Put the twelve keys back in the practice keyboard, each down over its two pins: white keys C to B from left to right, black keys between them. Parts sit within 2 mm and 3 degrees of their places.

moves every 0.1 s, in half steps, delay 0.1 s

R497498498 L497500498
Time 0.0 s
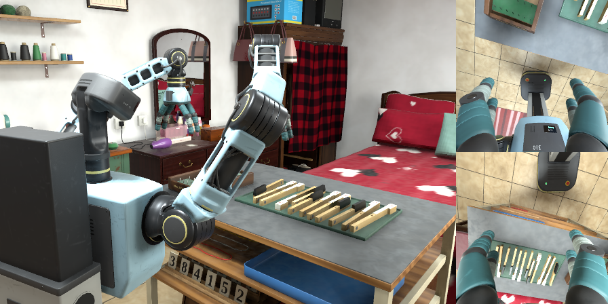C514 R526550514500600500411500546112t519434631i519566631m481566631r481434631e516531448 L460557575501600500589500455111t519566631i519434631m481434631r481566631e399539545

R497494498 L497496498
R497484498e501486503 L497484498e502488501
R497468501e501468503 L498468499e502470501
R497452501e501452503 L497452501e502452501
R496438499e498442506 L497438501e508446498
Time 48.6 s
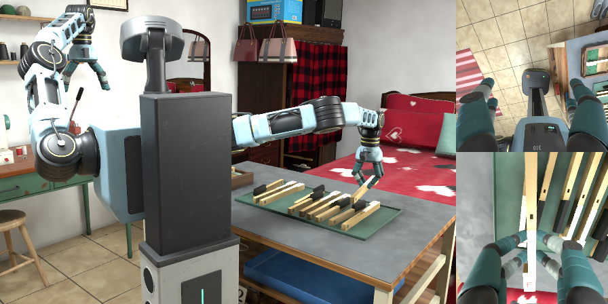C514 R621606584501600500414501552007t519488630i519512631m481511630r481488630e569540528 L385525578500600501583500556111t519566631i519434631m481434631r481566631e382506511

R449486591502452501500
R448486590500452500500
R449488589500452500500e502510557
R449490584500454500500
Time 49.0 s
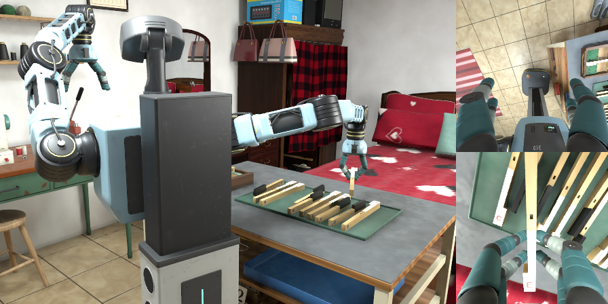C514 R613603599501600500404500527007t519488630i519512631m481511630r481488630e570540536 L385525578500600501583500556111t519566631i519434631m481434631r481566631e382506511

R448490579502454501500
R444488573502454501500
R442490567502454501500
R436494561500454500500
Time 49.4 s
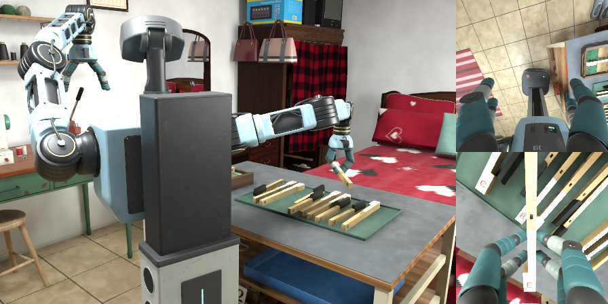C514 R604602613500600500400500500007t519488630i519512631m481511630r481488630e569541545 L385525578500600501583500556111t519566631i519434631m481434631r481566631e382506511

R432496553500454500500
R427496547500452500500
R422496543502452501500e497510522
R419498539502452501500
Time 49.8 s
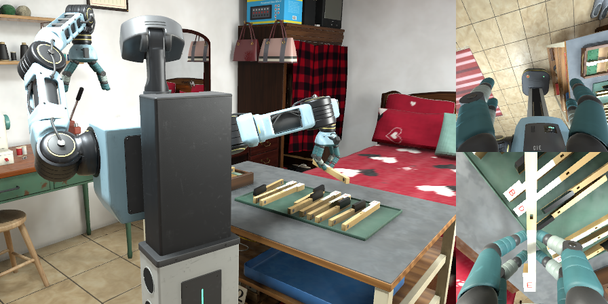C514 R593601623500600500403500474007t519488630i519512631m481511630r481488630e569541550 L385525578500600500583500556111t519566631i519434631m481434631r481566631e382506511

R418498538502454501500
R418498538500454500500
R414498540500454500500
R410498542500454500500
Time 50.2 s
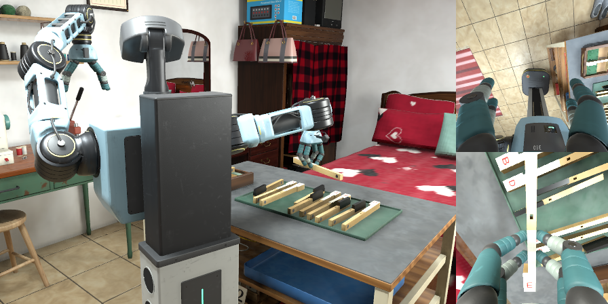C514 R580601630500600500414500449007t519488630i519512631m481511630r481488630e568543554 L385525578500600501583500556111t519566631i519434631m481434631r481566631e382506511

R408498541500454500500
R410500540500452500500
R409500537501452503500
R407498536501452503500
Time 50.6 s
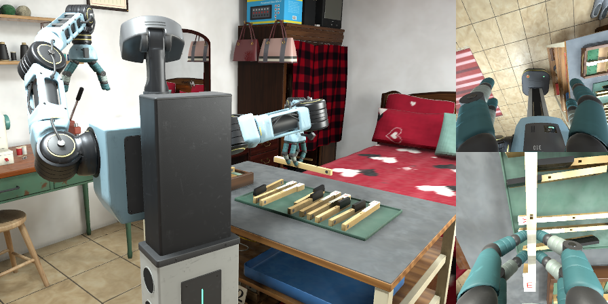C514 R563601638501600500433500426007t519488630i519512631m481511630r481488630e566545562 L385525578500600501583500556111t519566631i519434631m481434631r481566631e382506511

R407496536502454501500
R407496536500454500500
R409498537500454500500
R411500538500454500500
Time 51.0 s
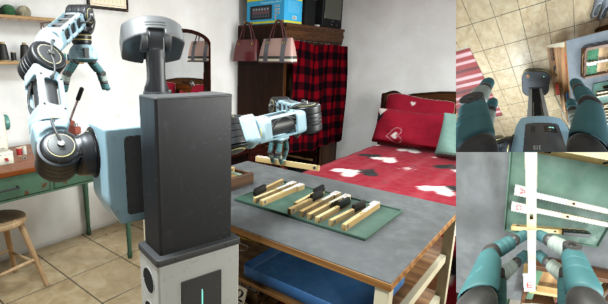C514 R548601644500600500455500411007t519488630i519512631m481511630r481488630e562549570 L385525578500600501583500556111t519566631i519434631m481434631r481566631e382506511

R412500536502454501500
R415500531502452501500
R416500530502452501500
R417500525500452500500
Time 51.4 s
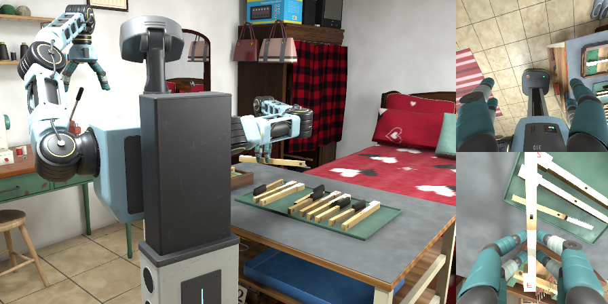C514 R534601651500600500481500402007t519488630i519512631m481511630r481488630e557555579 L385525579500600500583500556111t519566631i519434631m481434631r481566631e382506511

R414500519500454500500
R410500511500454500500
R408498502502454501500
R409498498502454501500
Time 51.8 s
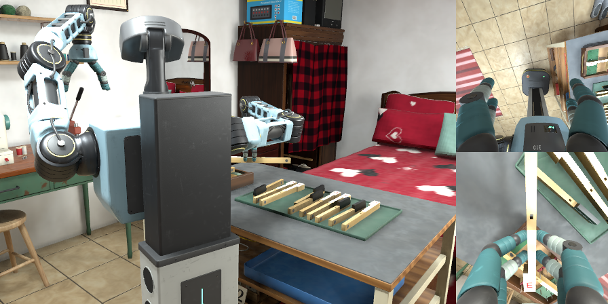C514 R522602654500600499504499400007t519488630i519512631m481511630r481488630e552558585 L385525579500600500583500556111t519566631i519434631m481434631r481566631e382506511

R408498490500454500500e468510529
R406498484500454500500
R404498477500452500500
R401500475500452500500
